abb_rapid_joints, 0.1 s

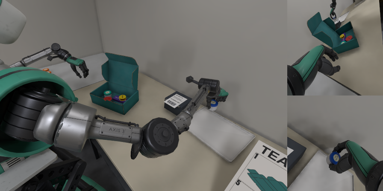R joints 56 53 -30 60 47 -50 13, 667 -541 96, 17 -6 -98, 94 -30 18, 39, tips 15 18 124, 24 72 125, 6 73 125, -10 42 56, -22 41 51. L joints 43 58 -27 93 104 -72 -56, 522 258 122, 7 -20 -98, -34 92 -21, 23, tips 15 -28 125, 23 -65 126, 6 -66 126, -10 -40 66, -22 -39 60. Torso joints 221. Base. Camera -36 -558 576, 70 43 -57, 51 -86 -2
T_ROB_R: MoveAbsJ [55.9,52.6,-29.6,60.4,46.9,-50.3,12.9], vmax, fine, tool0;
T_ROB_R: g_MoveTo 39.3;
T_ROB_R: Set_thumb [15.2,18.2,124.3];
T_ROB_R: Set_index [23.8,71.8,125.1];
T_ROB_R: Set_middle [6.3,73.4,125.3];
T_ROB_R: Set_ring [-10.2,42.2,56.0];
T_ROB_R: Set_little [-21.7,41.5,51.3];
T_ROB_L: MoveAbsJ [43.3,58.4,-27.0,92.5,104.1,-72.4,-55.5], vmax, fine, tool0;
T_ROB_L: g_MoveTo 22.7;
T_ROB_L: Set_thumb [15.1,-28.0,124.6];
T_ROB_L: Set_index [23.4,-65.5,125.8];
T_ROB_L: Set_middle [6.2,-65.9,125.6];
T_ROB_L: Set_ring [-9.6,-40.5,66.0];
T_ROB_L: Set_little [-21.6,-39.2,59.9];
Set_torso [220.8];
Set_base [0.0,0.0,0.0];

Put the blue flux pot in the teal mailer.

T_ROB_R: MoveAbsJ [53.0,55.7,-28.3,68.7,54.8,-54.0,6.3], vmax, fine, tool0;
T_ROB_R: g_MoveTo 24.9;
T_ROB_R: Set_thumb [16.6,40.2,119.3];
T_ROB_R: Set_index [22.9,61.6,123.1];
T_ROB_R: Set_middle [6.1,62.1,122.2];
T_ROB_R: Set_ring [-10.2,43.7,55.3];
T_ROB_R: Set_little [-21.0,40.6,52.2];
T_ROB_L: MoveAbsJ [43.3,58.3,-27.0,92.5,104.1,-72.4,-55.6], vmax, fine, tool0;
T_ROB_L: g_MoveTo 23.1;
T_ROB_L: Set_thumb [15.2,-27.8,124.7];
T_ROB_L: Set_index [23.4,-65.7,125.9];
T_ROB_L: Set_middle [6.2,-66.1,125.7];
T_ROB_L: Set_ring [-9.6,-40.5,66.1];
T_ROB_L: Set_little [-20.5,-38.8,59.7];
Set_base [-0.1,0.0,0.0];
